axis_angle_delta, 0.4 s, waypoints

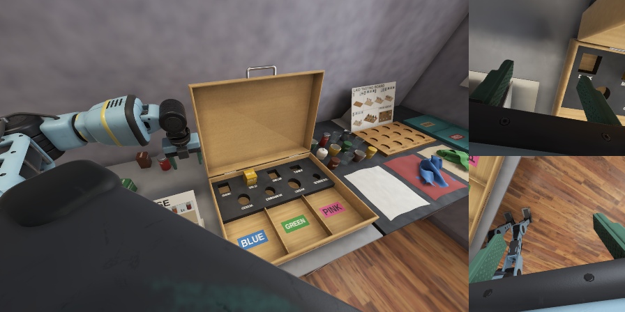R 409 -434 1238, 0 0 -100, 0 -100 0, 110. L 379 370 1029, 9 8 -99, 68 -74 0, 81. Base. Head 26 43. Camera 87 36 1446, 66 32 -68, 43 -90 0

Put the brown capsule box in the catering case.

right position: 0.0 0.0 0.0; rotation: -0.85 0.52 0.03 0.1
left position: -2.4 15.3 -1.4; rotation: 0.62 -0.71 -0.35 8.5
base: 0.0 0.0 0.0
head: -0.1 0.0
